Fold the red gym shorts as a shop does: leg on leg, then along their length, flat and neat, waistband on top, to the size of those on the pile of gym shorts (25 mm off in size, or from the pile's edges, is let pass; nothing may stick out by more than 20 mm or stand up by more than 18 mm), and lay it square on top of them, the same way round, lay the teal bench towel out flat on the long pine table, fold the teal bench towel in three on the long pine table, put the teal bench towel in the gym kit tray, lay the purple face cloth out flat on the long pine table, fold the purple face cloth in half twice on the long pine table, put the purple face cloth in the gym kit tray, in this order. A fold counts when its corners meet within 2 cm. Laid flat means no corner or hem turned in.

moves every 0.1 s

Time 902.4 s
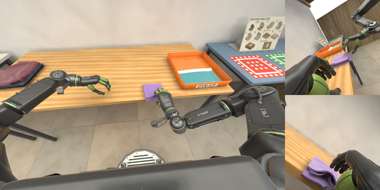C552 R518621337479572566485430570046t515516624i521577625m504577625r487578621l472580609e602572298 L443609341554584494420550467031t515476624i521430625m504430625r487430622l472427609e376574267 E495552

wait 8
R500500501499501500500t500499500i500501500m500501500r500501500l500501500
R499500503t500497500i500503500m500503500r500503500l500503500
R499499504498501500500
R499499504498502500500t500497500i500503500m500503500r500503500l500503500
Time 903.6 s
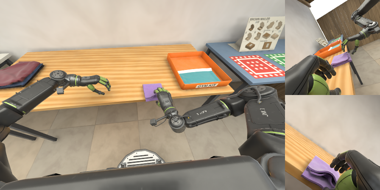C552 R517621338480573565486432572051t515514624i521579625m504580625r487580621l472582609e601572298 L443609341554584494420550467031t515476624i521430625m504430625r487430622l472427609e376574267 E495552

R498500504498502500500
R498501503497502499500t500497500i500503500m500503500r500503500l500503500
R498501503497503499500
R499501503497503500500t500496500i500504500m500504500r500504500l501502500
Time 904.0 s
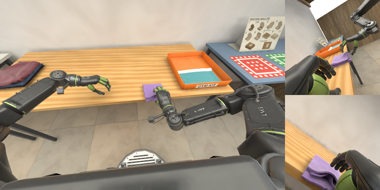C552 R517622340483576563488435575056t515511624i521582625m504583625r487583621l472586609e599572300 L443609341554584494420550467031t515476624i521430625m504430625r487430622l472427609e376574267 E495552

R499501502497502500500l500502500
R499502501497502499500t500497500i500503500m500503500r500503500l501501500
R500503501498502499500l500501500
R501504500498502500500t500498500m500502500r500502500l500502500e496500503
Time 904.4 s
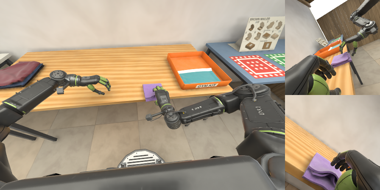C552 R516623341485579560490438578063t515508624i521586625m504586625r487586621l473587609e598572301 L443609341554584494420550467031t515476624i521430625m504430625r487430622l472427609e376574267 E495552

R501506499498501500500i500501500e497500502
R500507499498500500500t500498500i500502500e498501501
R501508498l500501500
R501508498499500500500
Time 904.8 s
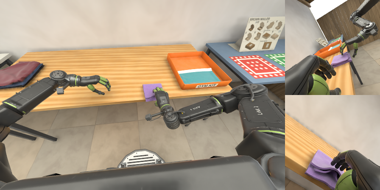C552 R516627341486580558490440580066t515506624i521587625m504587625r487588621l472590609e597573301 L443610341555584494420550467031t515476624i521430625m504430625r487430622l472427609e376574267 E495552

R501507498499500500500
R501506497499500500500
R501506496
R501505496499500500500
